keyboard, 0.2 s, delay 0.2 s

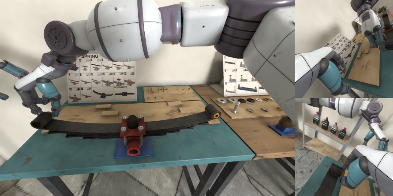R -341 240 308, -4 99 -9, -100 -5 -6, 11, tips 21 35 153, 24 78 155, 9 54 93. L -529 207 405, 19 97 18, -69 26 -68, 57, tips 21 -19 153, 30 -97 155, 6 -96 155. Base. Head -4 31. Camera 392, 0 52 86, 100 0 0

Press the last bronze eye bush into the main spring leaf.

R> x11 middle 0 -1 -2 L> x1
